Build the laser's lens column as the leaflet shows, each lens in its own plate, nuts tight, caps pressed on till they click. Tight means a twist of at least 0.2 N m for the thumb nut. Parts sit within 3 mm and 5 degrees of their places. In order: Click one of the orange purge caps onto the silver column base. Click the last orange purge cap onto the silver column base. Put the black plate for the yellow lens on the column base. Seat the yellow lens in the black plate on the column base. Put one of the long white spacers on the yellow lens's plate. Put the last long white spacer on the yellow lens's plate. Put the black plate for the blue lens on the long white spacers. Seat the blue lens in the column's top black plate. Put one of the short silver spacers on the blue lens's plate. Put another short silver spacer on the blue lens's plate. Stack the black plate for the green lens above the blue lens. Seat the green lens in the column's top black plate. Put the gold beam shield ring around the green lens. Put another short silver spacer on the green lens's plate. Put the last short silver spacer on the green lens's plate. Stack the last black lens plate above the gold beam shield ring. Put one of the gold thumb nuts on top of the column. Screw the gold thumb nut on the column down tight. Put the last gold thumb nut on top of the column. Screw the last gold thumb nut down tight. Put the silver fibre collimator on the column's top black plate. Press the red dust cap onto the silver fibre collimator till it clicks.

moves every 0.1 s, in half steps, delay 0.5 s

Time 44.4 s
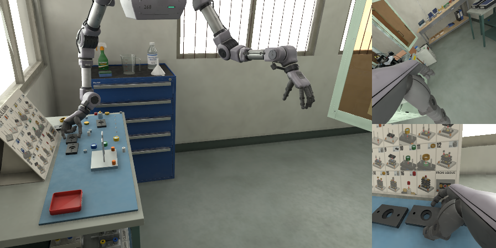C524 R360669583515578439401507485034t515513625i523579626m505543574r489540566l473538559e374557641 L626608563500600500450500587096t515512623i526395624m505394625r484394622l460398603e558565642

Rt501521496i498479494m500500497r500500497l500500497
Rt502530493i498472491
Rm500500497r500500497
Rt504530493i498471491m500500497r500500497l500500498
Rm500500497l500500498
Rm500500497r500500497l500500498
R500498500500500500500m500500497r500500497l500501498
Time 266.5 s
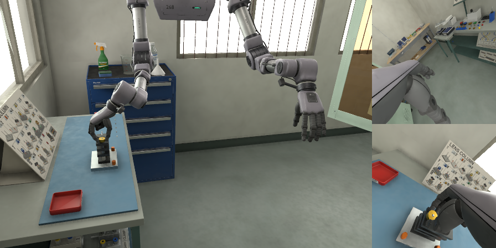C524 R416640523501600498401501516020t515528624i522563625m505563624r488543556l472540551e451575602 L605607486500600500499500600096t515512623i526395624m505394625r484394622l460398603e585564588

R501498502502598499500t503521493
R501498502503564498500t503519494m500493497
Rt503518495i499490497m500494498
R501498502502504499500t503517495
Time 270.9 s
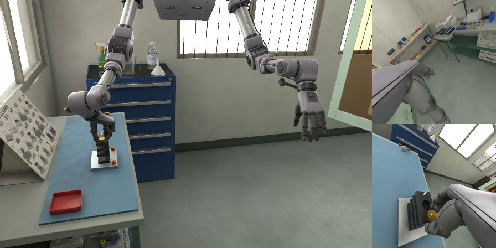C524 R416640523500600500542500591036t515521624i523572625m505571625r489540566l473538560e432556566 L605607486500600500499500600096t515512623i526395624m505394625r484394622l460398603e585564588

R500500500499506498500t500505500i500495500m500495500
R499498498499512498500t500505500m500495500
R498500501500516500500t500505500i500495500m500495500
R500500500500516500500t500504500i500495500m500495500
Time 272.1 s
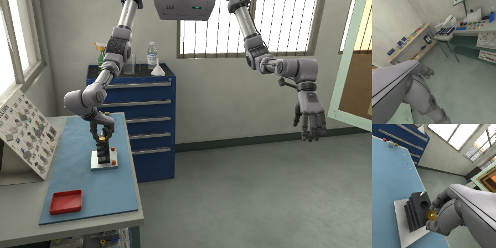C524 R417640523499600500573501568020t514529624i522564625m505562624r489540564l473538558e427559570 L605607486500600500499500600096t515512623i526395624m505394625r484394622l460398603e585564588

R503500501499606498500t504522492m500491497r500501497l500500498
R503502501499608498500t504521493i499489497m500492497l500501498
R503502501496608498500t504520493i499490497m500493497r500501497l500501498
R503502501497604499500l500501498
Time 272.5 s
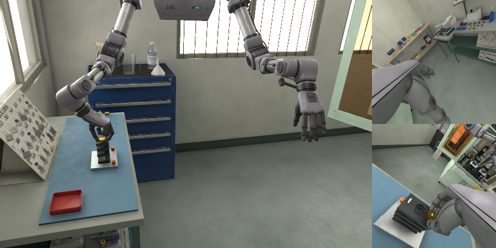C524 R416640523498600500600502508018t514530624i522564625m505562624r489540561l473538556e416567590 L605607486500600500499500600096t515512623i526395624m505394625r484394622l460398603e585564588

R504502500497608499500t504519494m500494498r500501498l500501498
R503502498498608501500t504518494i499491497
R503500498498608501500r500501499l500501499
R503500498498606501500
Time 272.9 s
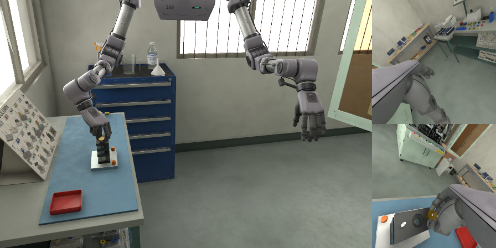C524 R416640523499600501577501437019t514530624i522564625m505562624r488541558l473539553e412572612 L605607486500600500499500600096t515512623i526395624m505394625r484394622l460398603e585564588

R503502498499606503500
R502502496499606503500
R502500496499604503500
R502500496499606503500
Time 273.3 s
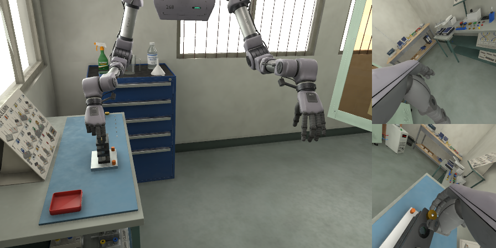C524 R416640523501600501501501400019t514529624i522564625m505562624r488543556l472540551e426577624 L605607486500600500499500600096t515512623i526395624m505394625r484394622l460398603e585564588

R501502497500606504500
R501500497500606504500
R501500497501606502500t504520494
R501500497501608502500
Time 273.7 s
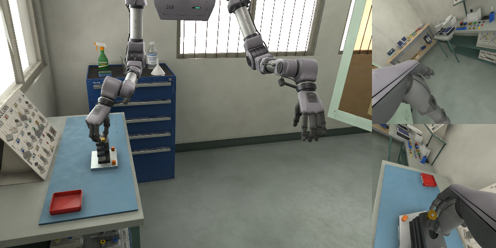C524 R416640523502600501431502428019t514529624i522564624m505562624r488543556l472540551e442578622 L605607486500600500499500600096t515512623i526395624m505394625r484394622l460398603e585564588

R499500498501608502500
R499500498503606501500
R499500498503606501500
R499500498503606501500
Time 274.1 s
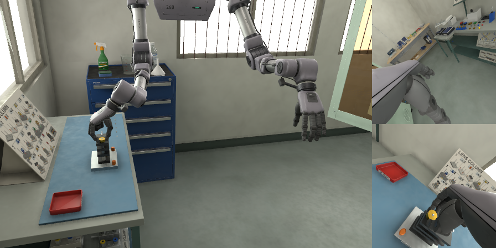C524 R417640523501600500401501486019t514529624i522564624m505562624r488543556l472540551e450577607 L606607486500600500499500600096t515512623i526395624m505394625r484394622l460398603e585564588

R497500499503608501500
R498500501502600499500
R498498501502564499500
hold
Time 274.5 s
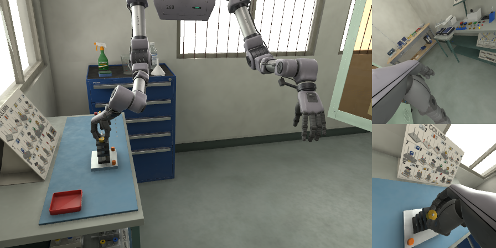C524 R417640523500600499426501567019t515530624i522564624m505562624r488543556l472540551e449570586 L605607486500600500499500600096t515512623i526395624m505394625r484394622l460398603e585564588

R498500501
hold
Rt503514496i499493498m500495498
R498500501500490500500t501505499i500498500m500498500
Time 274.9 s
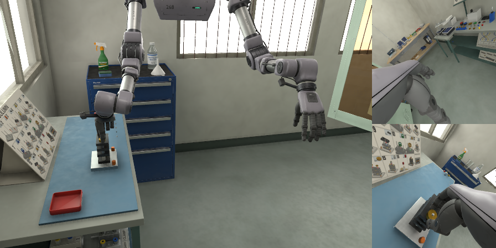C524 R417640523500600499473501596019t515530624i522564624m505563624r488543556l472540551e443561570 L605607486500600500499500600096t515512623i526395624m505394625r484394622l460398603e585564588

R498500501500472500500t500499500i500501500m500501500
R498500501500440500500
R497500499500410500500i500501500m500501500
R500500500500396500500t500500499i500501500m500501500
R503498501498394501500t500498500i500503500m500503500
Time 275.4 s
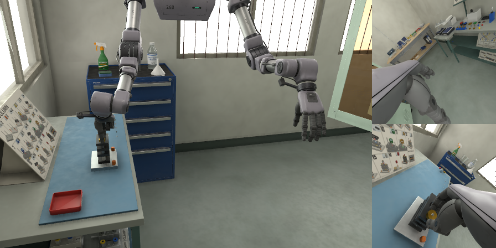C524 R417640523500600500472500596020t515529624i522565625m505563625r488543556l472540551e442560570 L605607486500600500499500600096t515512623i526395624m505394625r484394622l460398603e585564588

R500498500498390501500t500494500i501506500m500507500r500499503l500499502
R500498500498392501500t500494500m500507500r500499505l500499504
R502498499498394501500t500496500m500504500r500499505l500499504
R503498501498392501500r500499506l500499505
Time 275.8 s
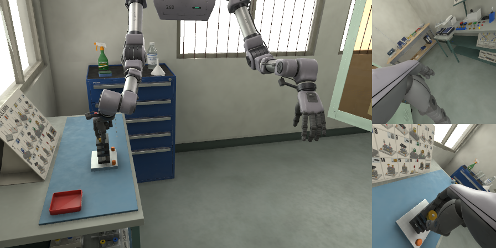C524 R416640523501600500425501566023t515527624i522566625m505565625r488543556l472540551e448568583 L605607486500600500499500600096t515512623i526395624m505394625r484394622l460398603e585564588

R502498499497392499500r500499505l500499504
R499498498497392499500r500499504l500499504
R500498500497392499500t500501500r500499503
R502498499497394499500
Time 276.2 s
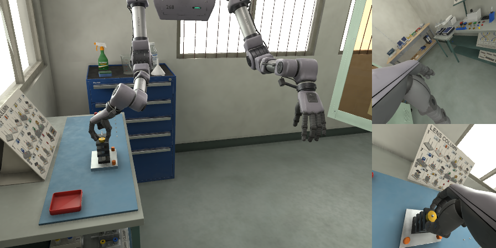C524 R416639523501600501400501503035t515522624i523571625m505571625r488542559l473539554e450576604 L605607486500600500499500600096t515512623i526395624m505394625r484394622l460398603e585564588

R502498499496392498500
R499498498498392497500
R499498498499392498500
R502498499499394498500
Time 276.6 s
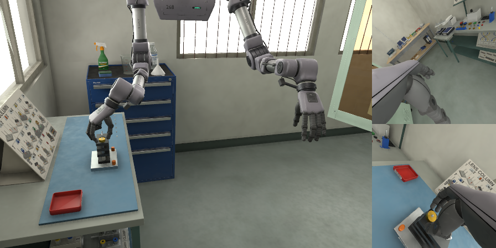C524 R416639523500600502434501425036t515521624i523572625m505572625r489540565l473538559e444578621 L605607486500600500499500600096t515512623i526395624m505394625r484394622l460398603e585564588

R502498499500392496500
R502498499500390496500
R501496497500392496500
R502498499501392497500
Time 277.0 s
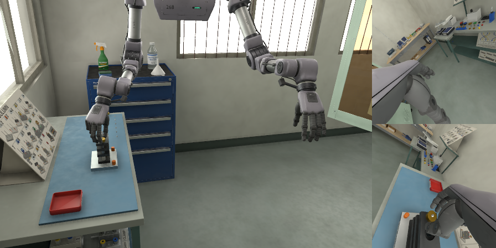C524 R416639523498600501507501400035t515522624i523572625m505572625r489540566l473538559e427577625 L605607486500600500499500600096t515512623i526395624m505394625r484394622l460398603e585564588

R501498497502392496500
R501500497502392496500
R502500499502390496500
R502500499502394499500
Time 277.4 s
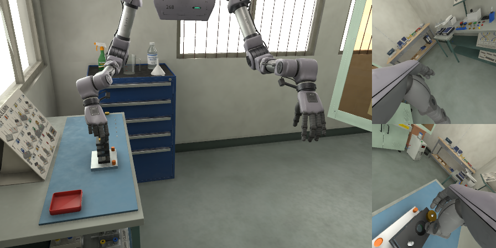C524 R417639523498600500568501427035t515522624i523572625m505572625r489540566l473538559e413573614 L605607486500600500499500600096t515512623i526395624m505394625r484394622l460398603e585564588

R502500499502394499500
R503498498503390501500
R503498498503390501500
R503498501503400501500
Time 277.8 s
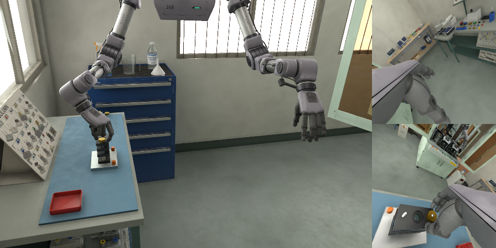C524 R416640523499600499600501497035t515522624i523572625m505572625r489540566l473538559e415568591 L605607486500600500499500600096t515512623i526395624m505394625r484394622l460398603e585564588

R503498501503434501500
hold
hold
hold
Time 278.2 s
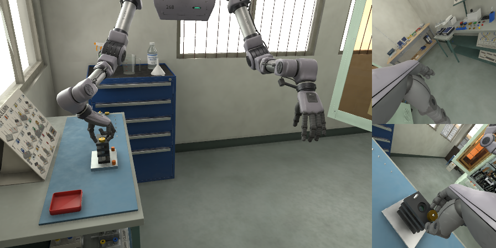C524 R416640523500600499574501568035t515522624i523572625m505572625r489540566l473538559e427559570 L605607486500600500499500600096t515512623i526395624m505394625r484394622l460398603e585564588

hold
hold
R500500500500504500500t500502500i500499500m500497500
R500500500500510500500t500504500i500495500m500496500
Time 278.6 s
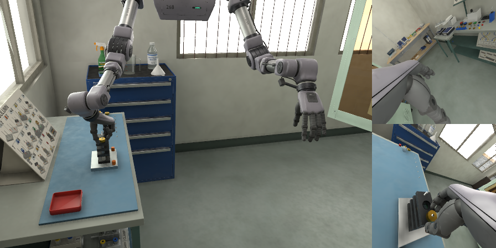C524 R416640523500600500543500590035t515522624i523572625m505572625r489540566l473538559e432555565 L605607486500600500499500600096t515512623i526395624m505394625r484394622l460398603e585564588

R500500500500514500500i499492500m500496500
R500500500500514500500t500503500i500497500m500496500
R500500500500516500500t500503500i500497500m500496500
R500500500500526500500i500497500m500496500
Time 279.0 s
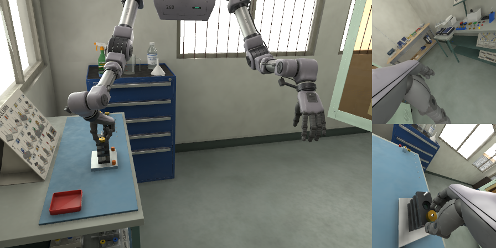C524 R417640523500600500545500590033t515523624i523572625m505570625r489540566l473538559e432555565 L605607486500600500499500600096t515512623i526395624m505394625r484394622l460398603e585564588

R498500501500558500500t500498500
R498502501500590500500t500504499i500499500
R498502501500608500500t502516496i500494498m500494497r500500498l500500498
R500500500499612498500t503528490i499489496m500488494r500500497
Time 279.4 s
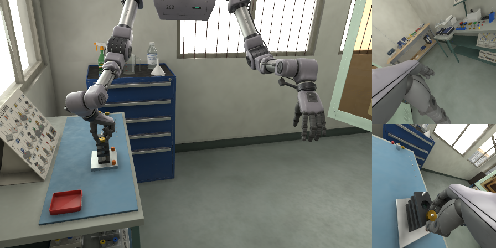C524 R417640523500600500553500585025t515526624i522566625m505566625r489540566l473538559e430556566 L605607486500600500499500600096t515512623i526395624m505394625r484394622l460398603e585564588

R500500500499610498500t504532487i499485494m500485492l500500497
R503500501499612498500t504530488i499485495m500486494r500500497
R503498501497612499500t505530488i499484495m500485494r500500497l500500498
R503500498497612499500t505529488i499485495m500486494l500500498
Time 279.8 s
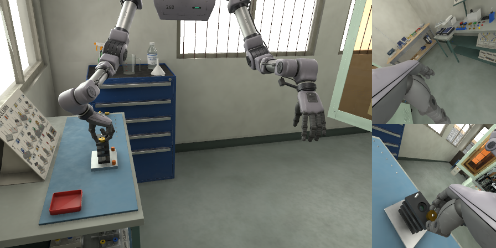C524 R416640523499600500594501534020t514529624i522564625m505563624r489540565l473538558e421563579 L605607486500600500499500600096t515512623i526395624m505394625r484394622l460398603e585564588

R502500499497614499500t505526490i499487496m500487495r500500497l500500498
R502500499497612499500t505523492i499490497m500490496l500500498
R502500499497610499500t504520494i499492498m500492497r500501497l500501498
R502500499498612501500t504518495l500501498
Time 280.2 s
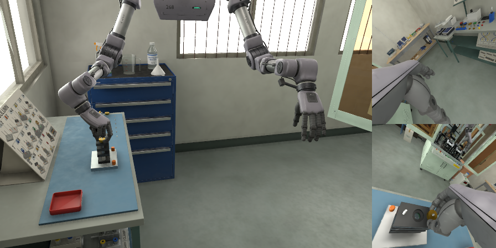C524 R417640523499600501589502455018t513530623i522563625m505562624r489540561l473538556e412570603 L605607486500600500499500600096t515512623i526395624m505394625r484394622l460398603e585564588

R502500499498612504500t503516495i499492497m500493497r500501498l500501498
R502500499498612504500t503514496i499493498m500494498r500501498l500501498
R501500497499612503500t502513496i499494498
R501500497499604503500r500501499l500501499
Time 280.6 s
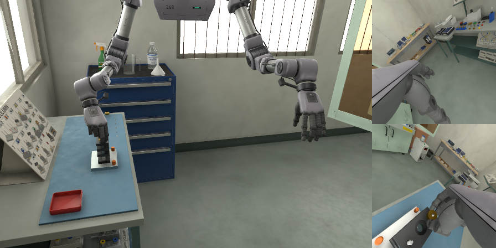C524 R416640523500600502538501408019t514529624i522564625m505562624r489540559l473538554e419575621 L605607486500600500499500600096t515512623i526395624m505394625r484394622l460398603e585564588

R502500496498568504500t503515496i499493498r500502499
R501500497498526504500t503517495i499492498m500493497
Rt504518495m500492497r500501500
hold
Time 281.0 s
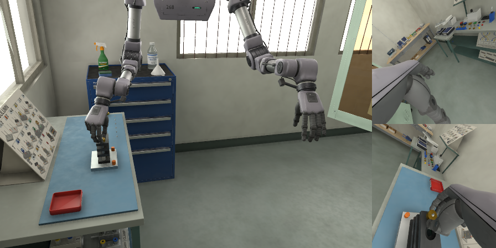C524 R416640523501600501460502408019t515529624i522564625m505562625r488542556l472540551e438578624 L605607486500600500499500600096t515512623i526395624m505394625r484394622l460398603e585564588

R501500497501504502500t505522493i499491497m500490496
R499500498500524500500t506531488i499486495m500486494
R500500500500544500500t506532486m500486493
R500500500500554500500t507534486i499484494m500484493
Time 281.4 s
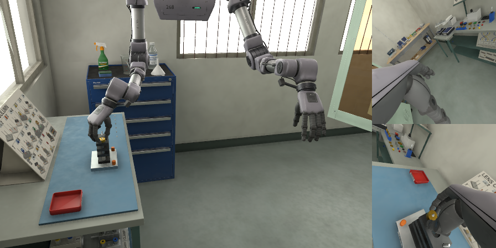C524 R417640523500600500434500424019t514529624i522563625m505562625r488543556l472540551e444578621 L605607486500600500499500600096t515512623i526395624m505394625r484394622l460398603e585564588

R499500498500554500500
R499500498501554502500
R500500500501552502500
R500500500500534500500
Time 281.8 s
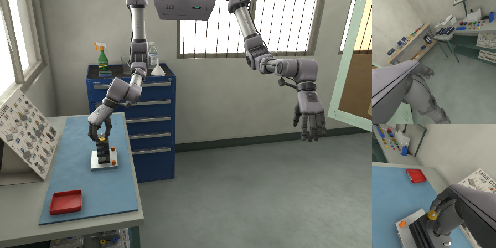C524 R417640523500600500420500440018t514530624i522563625m505562625r488543556l472540551e446578619 L605607486500600500499500600096t515512623i526395624m505394625r484394622l460398603e585564588

R500500500500514500500
hold
hold
R500500500502520499500
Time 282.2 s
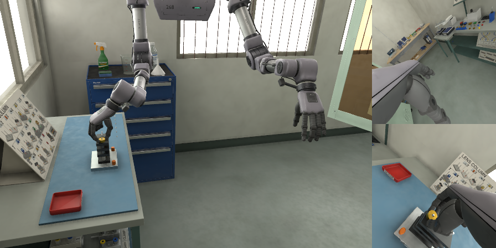C524 R416640523500600500405500469018t514529624i522563625m505561625r488543556l472540551e450577611 L605607486500600500499500600096t515512623i526395624m505394625r484394622l460398603e585564588

R500500500502540499500
R500500500500548500500
R500500500500550500500
R500500500500550500500
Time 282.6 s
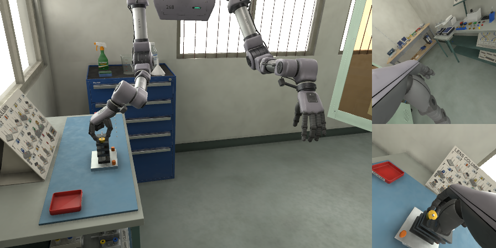C524 R416640523500600500403500476018t514529624i522563625m505561625r488543556l472540551e450577609 L605607486500600500499500600096t515512623i526395624m505394625r484394622l460398603e585564588

R500500500501548502500
R500500500503548501500
R500500500502546499500t509534485
R501500502500530500500
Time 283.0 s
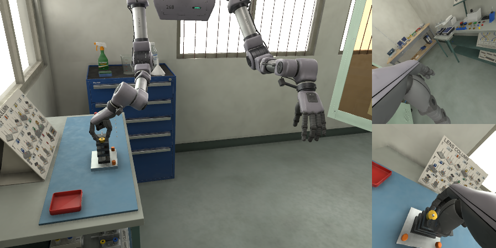C524 R416640523500600499401501511018t513529624i522563625m505562625r488543556l472540551e451575601 L605607486500600500499500600096t515512623i526395624m505394625r484394622l460398603e585564588

hold
hold
hold
R498500501502518499500
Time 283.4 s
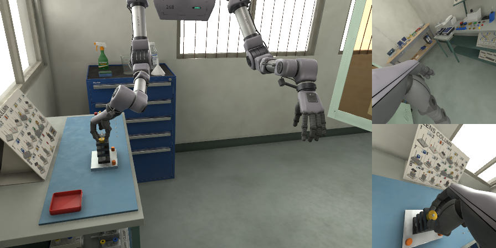C524 R416640523500600500409500542018t512529624i522563625m505562625r488543556l472540551e450572591 L605607486500600500499500600096t515512623i526395624m505394625r484394622l460398603e585564588

R498500501500532500500
R501500502500526500500t510534485m500483492
hold
hold
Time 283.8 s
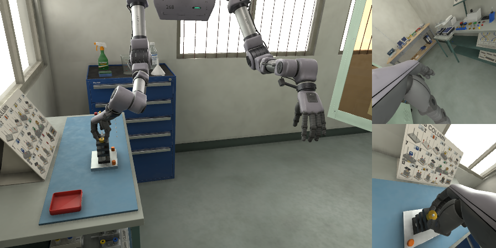C524 R416640523500600500411500545018t513530624i522563625m505562625r488543556l472540551e450572590 L605607486500600500499500600096t515512623i526395624m505394625r484394622l460398603e585564588

R500500500500520500500
R500500500500536500500
R500500500500528500500
hold
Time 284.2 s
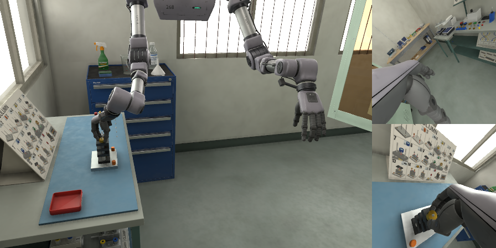C524 R416640523500600500418500557018t513529624i522563625m505562625r488543556l472540551e449570586 L605607486500600500499500600096t515512623i526395624m505394625r484394622l460398603e585564588

hold
hold
Rt505518494i499492497m500491496
Rt500499500i500499500m500499500
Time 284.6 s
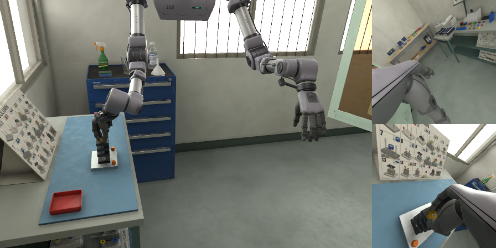C524 R416640523500600500428500569018t514529624i522563625m505562625r488543556l472540551e448568582 L605607486500600500499500600096t515512623i526395624m505394625r484394622l460398603e585564588

Ri500501500m500501500
R501500502
Rt501500500i500501500m500501500
Ri500501500m500501500
Rt501496500i500505500m500505500
Rt501492500i501510500m500509500r500498504l500499504
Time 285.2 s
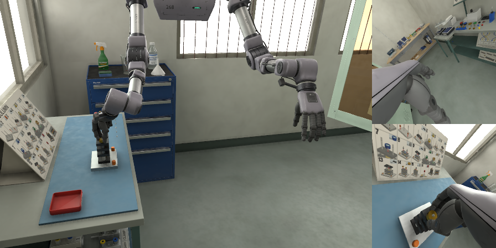C524 R416640523500600500428500570021t513527624i522563625m505563626r488543556l472540551e448568581 L605607486500600500499500600096t515512623i526395624m505394625r484394622l460398603e585564588

Rt501491500i501511500m500511500r500499505l501497505
Rt501494500i501507500r500499505l501498506
Rt501498500i500502500r500499505l500499505
Rr500499505
R500490500r500499504l500500502
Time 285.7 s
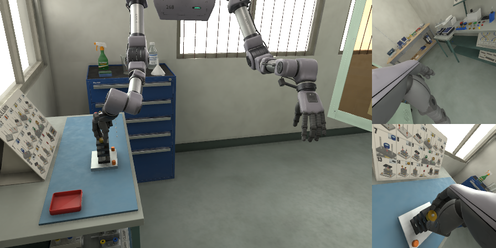C524 R416640523500600500429500570031t514523624i522569625m505568626r488543556l472540551e448568582 L605607486500600500499500600096t515512623i526395624m505394625r484394622l460398603e585564588

R500472500l500500501
R496458517500502500500r500499501
R490456544500504500500
R483472574502504499500
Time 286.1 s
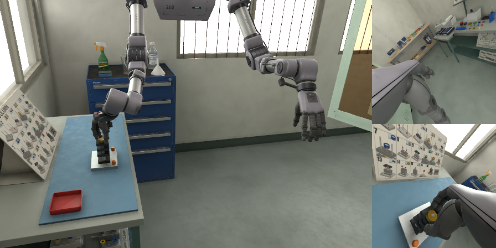C524 R416640523500600500429500570043t515518624i523576625m505576626r489541563l473538558e448568582 L605607486500600500499500600096t515512623i526395624m505394625r484394622l460398603e585564588

R478500594502504499500
R475518603
R474524609500504500500
R475522608500504500500
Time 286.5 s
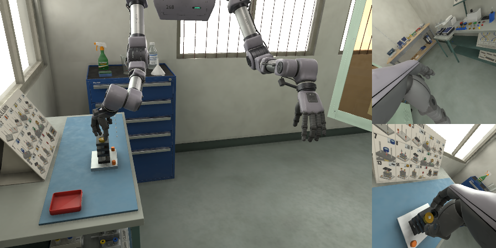C524 R416632527500600499430500571043t515518624i523576625m505576626r489540566l473538559e448571588 L605607486500600500499500600096t515512623i526395624m505394625r484394622l460398603e585564588

R477522606500504500500
R476522605503504501500
R476524605503504501500
R476522605500504500500
